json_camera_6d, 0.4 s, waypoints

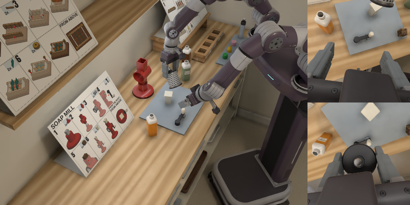R 80 -145 1651, 0 80 60, 72 -41 56, 59. L 160 -11 1503, -32 18 93, 82 -44 37, 88. Base. Camera 1307, -1 -71 -70
{"right": {"position": [0.080, -0.145, 1.651], "rotation": [-0.695, -0.433, 0.575, 0.719, -0.413, 0.559], "gripper": 0.059}, "left": {"position": [0.160, -0.011, 1.503], "rotation": [-0.478, -0.878, 0.008, 0.818, -0.442, 0.368], "gripper": 0.088}, "base": [0.000, 0.000, 0.000]}

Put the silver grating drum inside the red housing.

{"right": {"position": [0.115, -0.106, 1.618], "rotation": [-0.606, -0.273, 0.747, 0.795, -0.214, 0.567], "gripper": 0.049}, "left": {"position": [0.168, -0.022, 1.536], "rotation": [-0.281, -0.960, 0.007, 0.925, -0.269, 0.269], "gripper": 0.088}, "base": [0.000, 0.000, 0.000]}
